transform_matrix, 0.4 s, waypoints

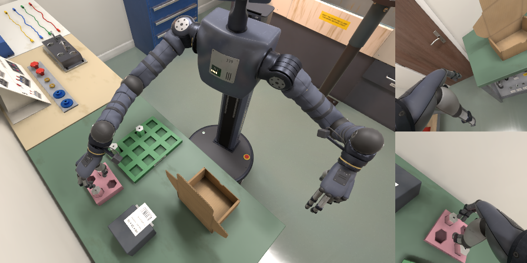R 728 -161 98, 1 0 -100, 98 -20 1, 36, tips 16 21 124, 24 72 126, 7 72 126, -10 42 56, -22 42 51. L 364 512 188, 0 0 -100, -100 0 0, 96, tips 15 12 123, 24 -105 124, 6 -106 125, -10 -40 66, -21 -39 60. Base. Camera 789 327 896, -47 -31 -82, -57 82 1
right matrix: 0.205 0.979 0.007 0.728 0.979 -0.205 -0.001 -0.161 0.000 0.007 -1.000 0.098; gripper: 0.036; thumb: 0.016 0.021 0.124; index: 0.024 0.072 0.126; middle: 0.007 0.072 0.126; ring: -0.010 0.042 0.056; little: -0.022 0.042 0.051
left matrix: 0.000 -1.000 -0.001 0.364 -1.000 0.000 -0.002 0.512 0.002 0.001 -1.000 0.188; gripper: 0.096; thumb: 0.015 0.012 0.123; index: 0.024 -0.105 0.124; middle: 0.006 -0.106 0.125; ring: -0.010 -0.040 0.066; little: -0.021 -0.039 0.060
base: 0.000 0.000 0.000

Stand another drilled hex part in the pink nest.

right matrix: -0.089 0.996 0.002 0.565 0.996 0.089 0.001 -0.195 0.000 0.002 -1.000 0.099; gripper: 0.051; thumb: 0.015 0.014 0.124; index: 0.023 0.079 0.126; middle: 0.007 0.079 0.125; ring: -0.010 0.040 0.064; little: -0.021 0.039 0.059
left matrix: -0.001 -1.000 0.000 0.364 -1.000 0.001 -0.001 0.511 0.001 0.000 -1.000 0.189; index: 0.024 -0.106 0.124; middle: 0.005 -0.106 0.125; ring: -0.010 -0.041 0.066
